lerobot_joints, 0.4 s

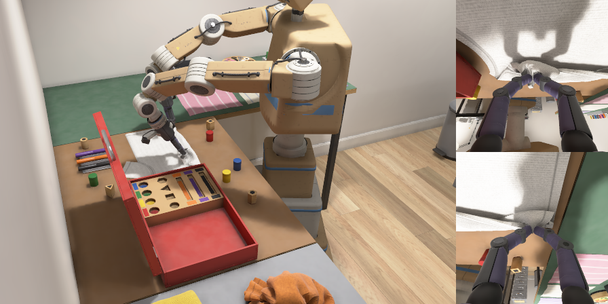R joints 92 -16 -142 36 -64 46 -147, 459 -128 39, -16 -7 -99, 43 -91 0, 1, tips 0 -7 147, 0 10 147. L joints 89 -14 -143 35 -52 68 -92, 396 69 41, -45 -21 -87, 42 -91 0, 1, tips 0 10 147, 0 -7 147. Torso joints 504. Base. Camera 209 1382 905, 1 -83 -55, -100 -3 1
{"right_j1.pos": 92.0, "right_j2.pos": -15.8, "right_j3.pos": -142.3, "right_j4.pos": 36.4, "right_j5.pos": -63.7, "right_j6.pos": 46.0, "right_j7.pos": -146.7, "right_grip.pos": 0, "right_thumb_x.pos": 0.0, "right_thumb_y.pos": -7.2, "right_thumb_z.pos": 146.8, "right_index_x.pos": 0.0, "right_index_y.pos": 10.0, "right_index_z.pos": 146.8, "left_j1.pos": 88.7, "left_j2.pos": -13.7, "left_j3.pos": -142.6, "left_j4.pos": 35.4, "left_j5.pos": -52.5, "left_j6.pos": 67.7, "left_j7.pos": -91.6, "left_grip.pos": 0, "left_thumb_x.pos": 0.0, "left_thumb_y.pos": 10.0, "left_thumb_z.pos": 146.6, "left_index_x.pos": 0.0, "left_index_y.pos": -7.2, "left_index_z.pos": 147.3, "t1.pos": 504.5, "forward.pos": 0.0, "left.pos": 0.0, "turn_left.pos": 0.0}

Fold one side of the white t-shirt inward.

{"right_j1.pos": 91.9, "right_j2.pos": -15.8, "right_j3.pos": -142.3, "right_j4.pos": 36.4, "right_j5.pos": -63.7, "right_j6.pos": 46.0, "right_j7.pos": -146.7, "right_grip.pos": 32, "right_thumb_x.pos": 0.0, "right_thumb_y.pos": -28.4, "right_thumb_z.pos": 145.6, "right_index_x.pos": 0.0, "right_index_y.pos": 28.2, "right_index_z.pos": 146.5, "left_j1.pos": 88.7, "left_j2.pos": -13.7, "left_j3.pos": -142.6, "left_j4.pos": 35.4, "left_j5.pos": -52.5, "left_j6.pos": 67.7, "left_j7.pos": -91.6, "left_grip.pos": 0, "left_thumb_x.pos": 0.0, "left_thumb_y.pos": -8.0, "left_thumb_z.pos": 137.7, "left_index_x.pos": 0.0, "left_index_y.pos": 19.0, "left_index_z.pos": 132.6, "t1.pos": 504.5, "forward.pos": 0.1, "left.pos": 0.0, "turn_left.pos": 0.0}
